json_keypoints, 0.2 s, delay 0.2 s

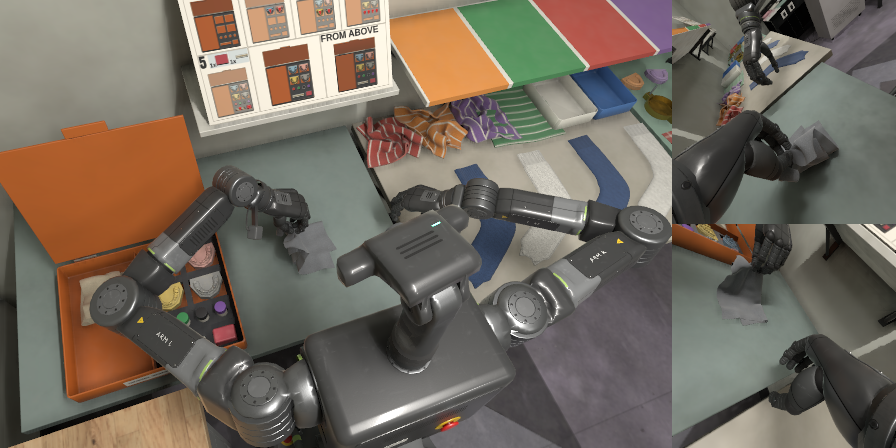R 376 -228 899, 8 7 -99, 75 65 11, 45, tips 15 17 125, 21 77 125, 4 77 125, -13 78 122, -28 79 109. L 431 53 918, -1 -4 -100, 9 100 -4, 0, tips 16 -42 122, 21 -57 125, 4 -54 124, -12 -52 122, -28 -54 109. Base. Camera -114 215 1901, 46 -23 -86, -34 -94 7
{"right": {"points": [365.6, -236.7, 1018.4, 351.0, -249.5, 895.6, 400.2, -207.1, 902.7], "thumb": [14.7, 16.9, 124.7], "index": [20.7, 77.3, 125.3], "middle": [3.8, 77.1, 125.5], "ring": [-12.7, 77.9, 121.7], "little": [-27.5, 79.3, 108.8]}, "left": {"points": [432.1, 57.5, 1038.3, 432.3, 62.5, 918.0, 430.5, 42.6, 918.9], "thumb": [16.3, -42.4, 121.5], "index": [20.5, -56.8, 124.5], "middle": [3.5, -53.9, 123.7], "ring": [-12.5, -52.1, 122.0], "little": [-27.7, -53.8, 109.4]}, "base": [0.0, 0.0, 0.000]}

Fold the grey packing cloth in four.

{"right": {"points": [365.6, -236.5, 1018.5, 351.1, -249.3, 895.6, 400.1, -207.1, 902.7], "thumb": [14.8, 16.6, 124.7], "index": [20.7, 77.3, 125.2], "middle": [3.8, 77.1, 125.4], "ring": [-12.7, 78.0, 121.7], "little": [-27.5, 79.4, 108.8]}, "left": {"points": [434.5, 101.2, 985.1, 434.6, 106.6, 864.9, 432.8, 86.7, 865.6], "thumb": [17.2, -52.0, 117.5], "index": [20.5, -49.7, 122.2], "middle": [3.8, -51.8, 122.8], "little": [-27.6, -53.8, 109.4]}, "base": [0.1, 0.0, 0.000]}
